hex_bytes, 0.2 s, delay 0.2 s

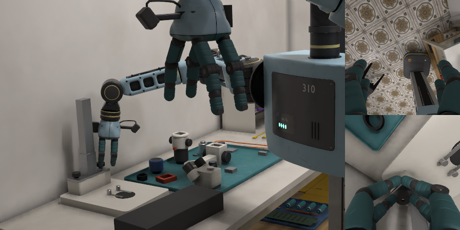R -223 482 1646, -14 99 -2, 12 0 -99, 0, tips 18 -8 128, 19 4 126, -19 18 131, -19 -17 130. L 36 137 771, 0 100 0, -47 0 88, 112, tips 19 66 131, 19 -66 131, -19 -66 131, -19 66 131. Base. Camera 567, -1 20 98, 100 5 0

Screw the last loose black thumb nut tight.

7F379F80875F8043A4B938007ED8028008168038008218018007D9800800800800800800800000800800800800800800800800800800800800800800800
